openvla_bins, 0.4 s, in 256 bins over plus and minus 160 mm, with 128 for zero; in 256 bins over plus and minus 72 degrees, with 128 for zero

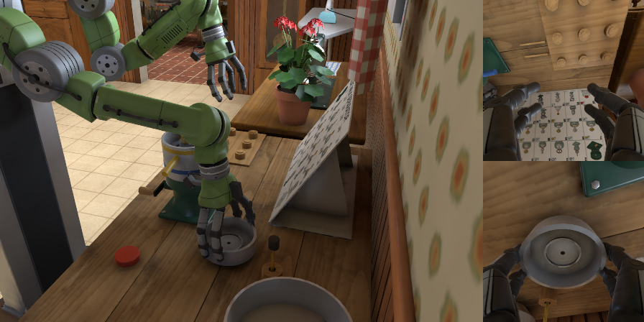R -26 162 839, 17 91 38, 53 -41 74, 109, tips 19 -63 148, 18 62 147, -18 60 148, -18 -62 147. L -29 -201 1124, 30 90 33, 43 -43 79, 69, tips 19 43 146, 18 -43 146, -18 -43 146, -18 42 146. Base. Camera 574, 1 -88 -48

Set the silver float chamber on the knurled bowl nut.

128 95 111 128 128 128 191 128 128 128 128 127 128 128 128 127 128 128 128 128 128 128 128 128 128 142 128 128 128 128 128 128 128 128 128 128 128 128 128 128 128
